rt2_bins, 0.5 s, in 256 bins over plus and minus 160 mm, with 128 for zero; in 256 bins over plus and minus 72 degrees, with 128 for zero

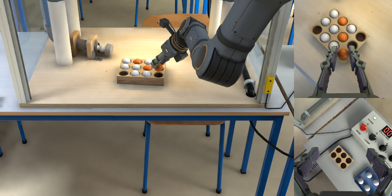R 520 -233 239, 32 46 -83, 75 -66 -7, 106. L 527 440 89, 50 42 -76, 64 -77 0, 27. Camera -640 479 769, 81 0 -58, 0 -100 0

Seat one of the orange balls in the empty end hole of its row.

0 128 128 128 128 128 128 0 128 128 106 128 128 128 205
